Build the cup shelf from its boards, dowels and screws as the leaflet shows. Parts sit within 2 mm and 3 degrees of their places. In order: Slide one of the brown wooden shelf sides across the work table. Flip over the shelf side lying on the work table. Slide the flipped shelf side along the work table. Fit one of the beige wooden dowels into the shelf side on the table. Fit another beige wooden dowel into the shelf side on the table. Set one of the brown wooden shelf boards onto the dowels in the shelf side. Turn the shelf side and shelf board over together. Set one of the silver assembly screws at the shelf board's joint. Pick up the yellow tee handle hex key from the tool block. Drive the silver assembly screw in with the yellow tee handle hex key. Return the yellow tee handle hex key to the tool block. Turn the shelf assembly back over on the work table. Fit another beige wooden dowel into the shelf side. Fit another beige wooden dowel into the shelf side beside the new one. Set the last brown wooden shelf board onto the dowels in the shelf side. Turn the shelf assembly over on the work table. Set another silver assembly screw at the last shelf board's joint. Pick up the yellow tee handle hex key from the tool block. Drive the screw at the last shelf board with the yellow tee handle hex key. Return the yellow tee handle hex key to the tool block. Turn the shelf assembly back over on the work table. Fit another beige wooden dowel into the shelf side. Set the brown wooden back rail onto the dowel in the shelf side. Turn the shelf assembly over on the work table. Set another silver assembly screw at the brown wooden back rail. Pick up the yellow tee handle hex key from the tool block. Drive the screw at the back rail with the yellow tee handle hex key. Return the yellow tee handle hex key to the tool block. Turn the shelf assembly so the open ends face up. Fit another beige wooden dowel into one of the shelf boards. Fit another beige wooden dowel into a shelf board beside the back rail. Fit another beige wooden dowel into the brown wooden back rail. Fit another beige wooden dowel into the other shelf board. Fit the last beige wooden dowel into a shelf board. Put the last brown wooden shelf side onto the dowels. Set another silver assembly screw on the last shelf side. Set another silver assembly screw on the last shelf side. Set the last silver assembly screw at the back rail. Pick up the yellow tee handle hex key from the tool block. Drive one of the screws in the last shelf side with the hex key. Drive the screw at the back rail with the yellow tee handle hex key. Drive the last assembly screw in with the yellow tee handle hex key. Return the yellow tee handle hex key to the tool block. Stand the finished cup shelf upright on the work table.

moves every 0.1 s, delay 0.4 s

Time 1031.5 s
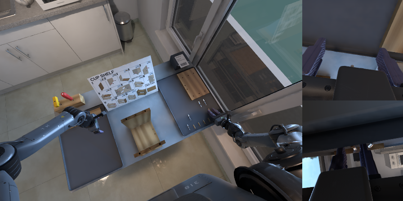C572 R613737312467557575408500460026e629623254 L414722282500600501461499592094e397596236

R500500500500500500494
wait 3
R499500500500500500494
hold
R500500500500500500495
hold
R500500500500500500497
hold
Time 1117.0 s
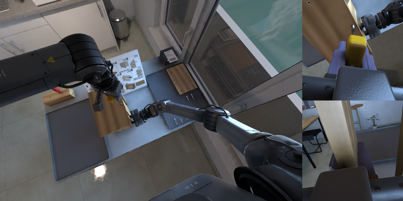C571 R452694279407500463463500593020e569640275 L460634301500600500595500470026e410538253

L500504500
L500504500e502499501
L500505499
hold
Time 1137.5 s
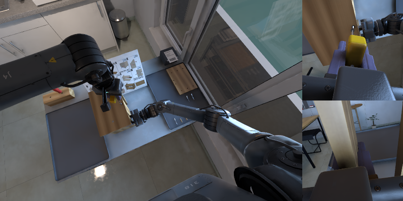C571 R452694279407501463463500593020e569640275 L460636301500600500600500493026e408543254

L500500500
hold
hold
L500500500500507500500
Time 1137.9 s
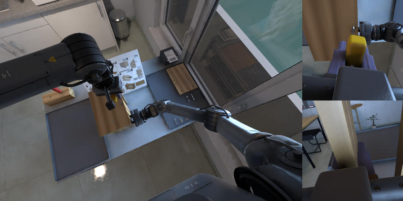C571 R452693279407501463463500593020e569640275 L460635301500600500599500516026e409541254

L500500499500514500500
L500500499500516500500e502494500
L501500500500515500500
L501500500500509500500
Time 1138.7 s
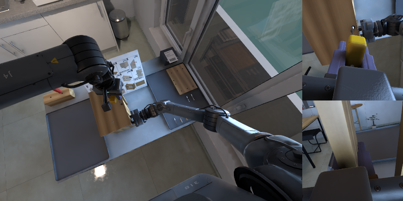C571 R453693280408501461461500592020e570639278 L460634302500600501600500496026e411539254

hold
L500502499
L500503499
L500503500
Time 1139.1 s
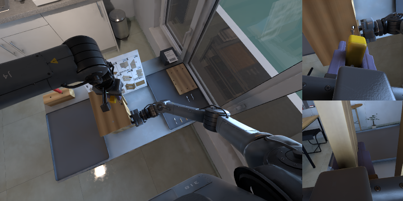C571 R453693280408501461461500592020e570639278 L460634302500600501600500494026e411539253

L500503500
L500503499
hold
hold
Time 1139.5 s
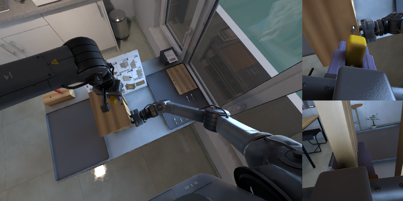C571 R453693280408501461461500592020e570639278 L460635302500600501600500494026e411539253

L500504499
L500506499499504500500
L500507499499521500500
L499507499500540500500e505493499
L499507499500549500500
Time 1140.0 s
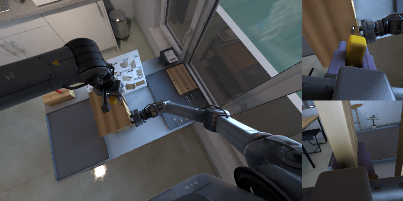C571 R453693280408501461461500592020e570639278 L460636302500600501600500494026e411539254

L500507499500551500500
L500507500500551500500e507490501
L500507500500551500500
L500507500501551500500
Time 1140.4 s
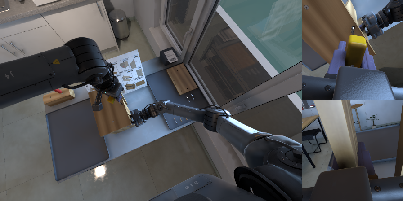C571 R452694279407501463463500593020e569640275 L459637301500600500588500453026e411539253

L500507500501551500500e509490499
L500507500501552500500
L501507500501552500500
L501507500501551500500e511490501
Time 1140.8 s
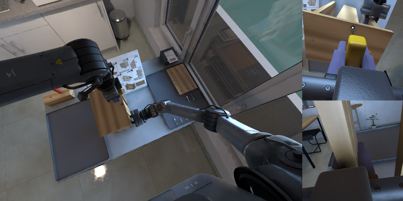C571 R453693280408501462462500592020e570639278 L460636303500600499534499406026e415532253

L501507500501551500500e506496501
L501507500501551500500
L501507500501551499500e499504502
L501507499500552499500
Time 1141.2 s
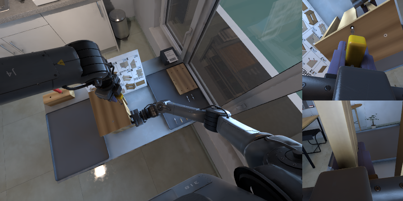C571 R452694279407501464464500593020e569640275 L459637302500600499458499409026e418528252

L501507499500552500500e499504502
L502507499501551500500e499505502
L502507499501551499500e498505502
L502507499500551500500e500503502
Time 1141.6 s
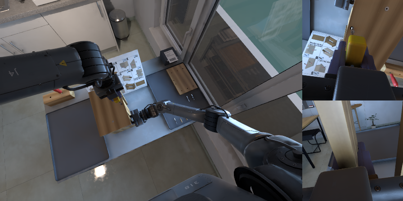C571 R452694279407501464464500593020e569640275 L459637302500600499407500463026e420526252

L502507499500551500500e500504502
L501507498500552499500
L501507498500552499500e498503501
L501507498500551500500
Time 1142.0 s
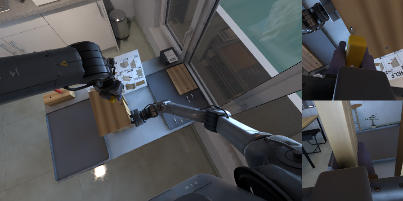C571 R452694279407501464464500593020e569640275 L460637302499600500407500538026e420527252

L501507498500551499500e498503501
L501507497500552499500e497504501
L500507497500552500500e498504501
L501507498500551500500
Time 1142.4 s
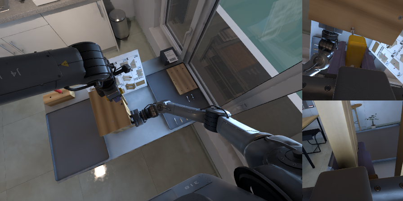C571 R452694279407501464464500593020e569640275 L460637302499600500459500591026e420526253

L500507498500547500500
L500507498500531500500
hold
hold
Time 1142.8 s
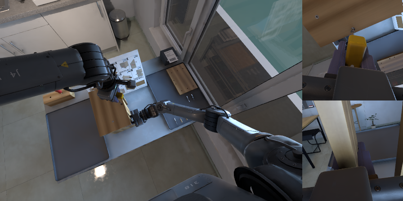C571 R452694279407501464464500593020e569641274 L460637301499600500534500594026e420526252

hold
L501504498500501500500
L501500498500500500500
L500497498
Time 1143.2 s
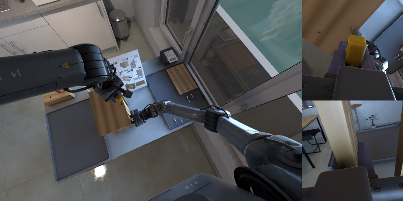C571 R452694279407501464464500593020e569641274 L460637301500600500564500577026e423524252

L500494499500496499500
L500495500500477499500
L501499500499457500500
R500500499 L501500501499449500500
L501500501500448500500
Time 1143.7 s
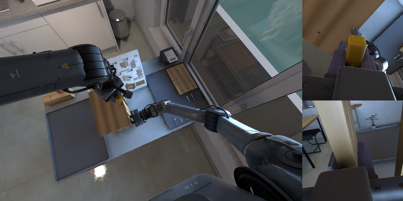C571 R452694279407501464464500593020e569640275 L460637301499600501564500577026e422523251

L500500501501447500500
L500500501500447500500e492511502
L499501501500448500500
L499501501500447501500
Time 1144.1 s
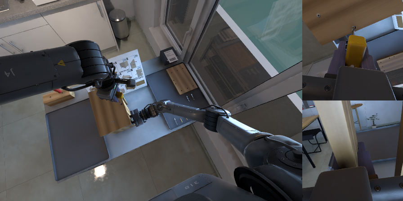C571 R452694279407501463463500593020e569640275 L460636301500600500514500599026e418527252

L499501500500447500500
L499500500500447500500
L499500501500447500500e495510501
L500500501500448500500
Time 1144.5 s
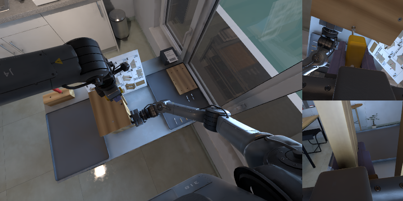C571 R452694279407501463463500593020e569640275 L460636302500600500437500578026e414532253

L499500499500448500500
L498500499500447500500e497505500
L499500499500447500500e500499500
L500500499500447500500e499501500
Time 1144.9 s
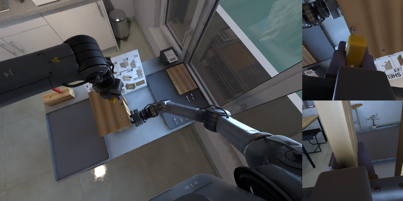C571 R452694279407501463463500593020e569640275 L460636302500600500400500507026e411538254

L499500498500447500500e500499499
L499500499500447500500
L500499499500447500500e500498500
L500500499499447500500e501498500
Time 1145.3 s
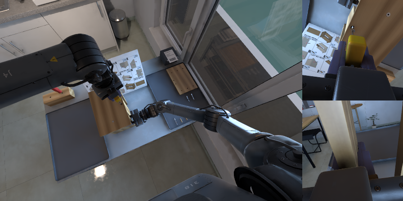C571 R452694279407501463463500593020e569640275 L459636302500600500426500432026e409541254

L500500499500447500500e501498500
L500501498500447500500e499499499
L500499499500447500500e499501500
L501500499500447499500e500499500
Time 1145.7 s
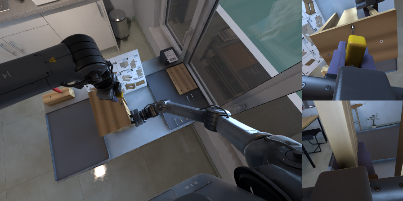C571 R452694279407501463463500593020e569640275 L459636301500600500499500400026e409541254

L501500500500447500500
L501500500500451500500e498507501
L501500500500470500500
L500499499500490500500
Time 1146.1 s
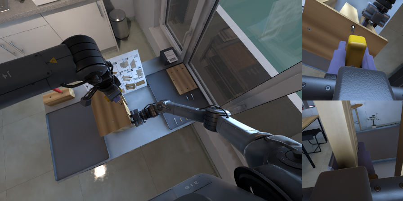C571 R452694279407501463463500593020e569640275 L459636301500600500572500431026e409541253

hold
hold
L500501500500501500500
L500501500500502500500
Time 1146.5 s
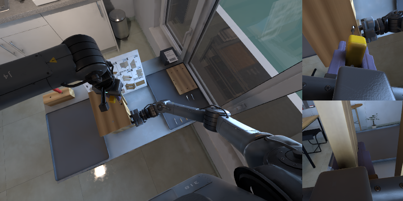C571 R452694279407501463463500593020e569640275 L459636301500600500600500490026e409543254

L500502499500502500500
L501503499
L501504499
L500503500
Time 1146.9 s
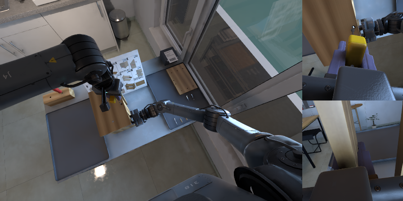C571 R452694279407501463463500593020e569640275 L459636301500600500600500491026e408543254

L500504500
L500505499
hold
hold
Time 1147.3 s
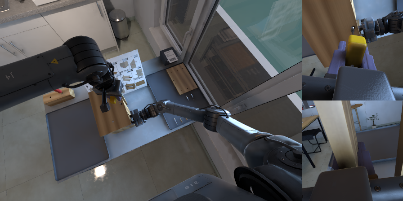C571 R452694279407501463463500593020e569640275 L460637301500600500599500490026e409543254

L500504499
L500506499500504500500
L499507499500523500500
L499507499500542500500e503493500
L499507499500552500500
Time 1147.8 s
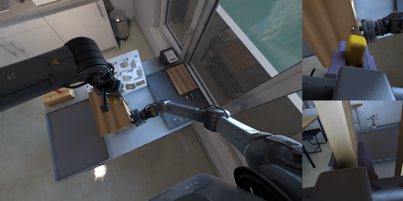C571 R452694279407501463463500593020e569640275 L459638301500600500599500490026e408544254

L499507499500555500500
L500507499500555500500e507490500
L500507500501555500500
L501507500501555500500
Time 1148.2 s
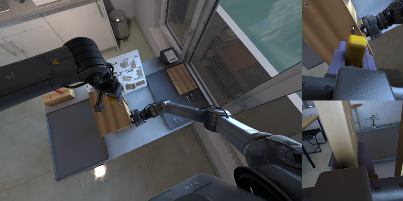C571 R452694279407501463463500593020e569640275 L459638301501600500591499459026e409542254

L501507500501555500500e510488500
L501507500501555500500
L502507499501555500500
L502507499501555500500e511490500
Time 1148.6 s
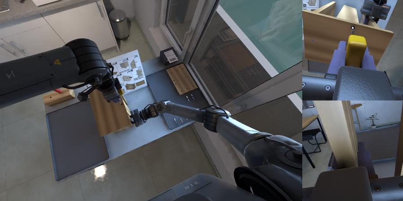C571 R452694279407501464464500593020e569640275 L459638301501600499532499405026e412537253

L502507499501555500500
L502507499501555499500e507495501
L502507499500555499500e503499502
L502507499500555500500e499504503
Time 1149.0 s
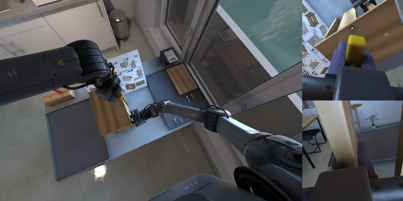C571 R452694279407501464464500593020e569640275 L459638302500600499453499411026e416531253

L502507499500555500500
L502507498500555499500e499503501
L502507498500555499500e497504500
L502507498500555499500e498504501
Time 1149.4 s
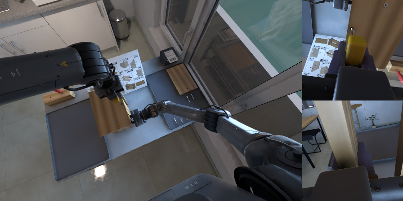C571 R452694279407501464464500593020e569640274 L460638302499600499404499473026e420527253

L501507498500555499500
L501507497500555499500e498502501
L501507497500555499500e496506501
L501507497500556499500e498504501
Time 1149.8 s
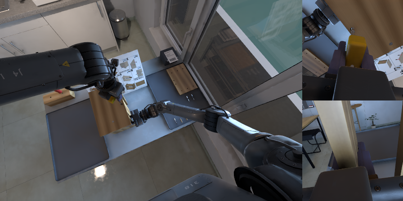C571 R452694279407501464464500593020e569641274 L460638302499600500414499551026e420527253

L501507497500556500500e499503501
L501507497500555500500
L500507498500551500500e505497501
L500507498500533500500
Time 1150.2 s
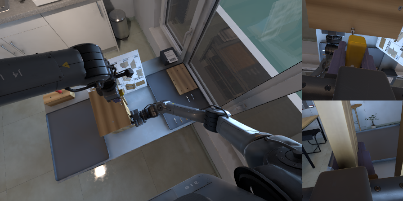C571 R452694279407501464464500593020e569641274 L460638302499600500478500598026e420527253

L500506498500513500500
hold
hold
L501503499500500500500
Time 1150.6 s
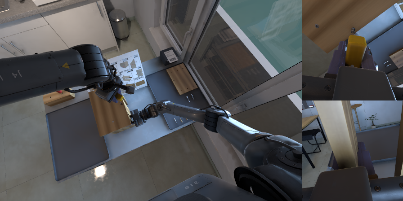C571 R452694279407501464464500593020e569640274 L460638301500600500555500584026e421525252

L501501499500499500500
L501497499
L501495499500496499500
L501496500500477499500
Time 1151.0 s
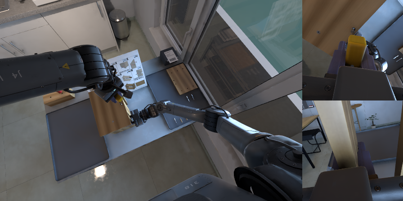C571 R452694279407501464464500593020e569640275 L460638301500600500562500578026e422525252

L501498501500457500500
L500500501500449500500
L499500500500448500500
L499500500500447500500
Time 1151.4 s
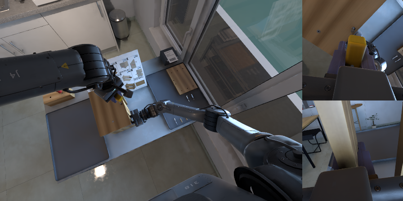C571 R452694279407501463463500593020e569640275 L460637301500600501560500580026e421524252

L500501501500447500500e493512502
L500501501500447500500
L500500501500447500500
L499500500500448500500
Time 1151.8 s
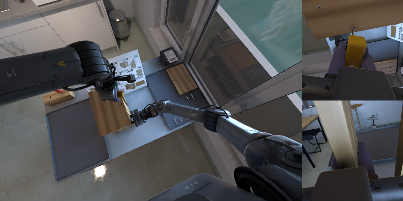C571 R452694279407501463463500593020e569640275 L460637301500600501491499600026e416530253

L499501500500448500500
L499501500500447500500e494511501
L499500500500447500500
L499500500500447500500
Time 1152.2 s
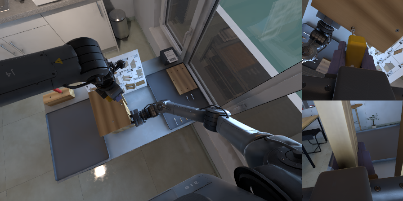C571 R452694279407501463463500593020e569640275 L460637302500600500421500562026e413535254

L499501499500447500500e499502500
L499500499500447500500e500497499
L500499499500447500500e500498499
L500500498500447500500e500499500
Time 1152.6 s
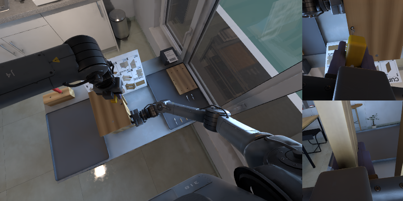C571 R452694279407501463463500593020e569640275 L460637302500600500401500485026e410541254

L500500498500448500500e499501500
L500500499500447500500e500499500
L500501499500447500500
L500500499500447500500e500498499
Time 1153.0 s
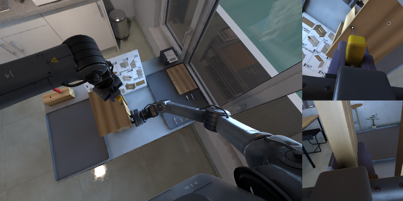C571 R452694279407501463463500593020e569640275 L459637302500600500444500417026e409542254

L500500498499447500500e501498499
L501499499500447500500e500498499
L501500499500447500500e499499499
L500500499500447500500
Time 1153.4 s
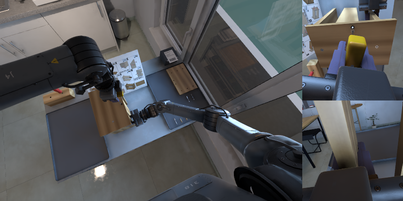C571 R452694279407501463463500593020e569640275 L459637302500600500521500402026e409543254

L501501499500451500500e496509501
L501500500500470500500
L500500500500490500500
hold
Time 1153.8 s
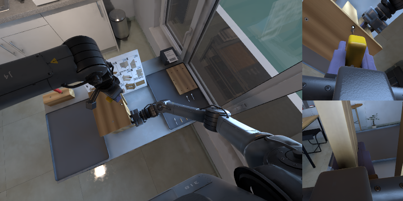C571 R452694279407501463463500593020e569640275 L459636301500600500586500449026e409541254

L500500499
hold
hold
L500500500500510500500
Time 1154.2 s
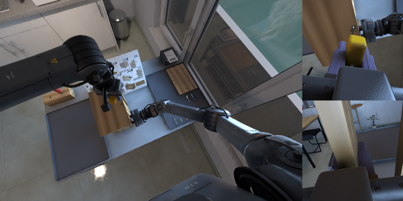C571 R452694279407501463463500593020e569640275 L459637301500600500600500494026e408544254

L500500500500521500500
L500500500500524500500
L500499500500522500500
L501499500500514500500
Le502496500
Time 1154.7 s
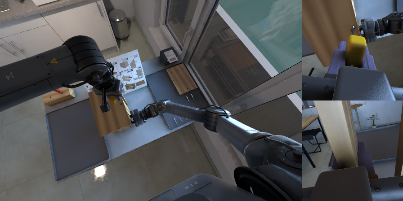C571 R452694279407501463463500593020e569640275 L459637301500600500599500487026e408544254

hold
hold
L499500500500490500500
L499500500500480500500
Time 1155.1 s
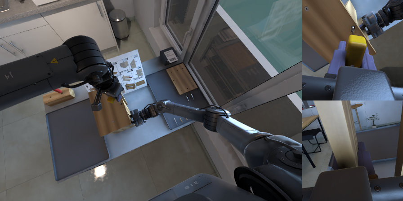C571 R452694279407501463463500593020e569640275 L460637301500600500591500458026e409542254

L499500500500478500500
L499500500500480500500
L500500500500487500500
hold
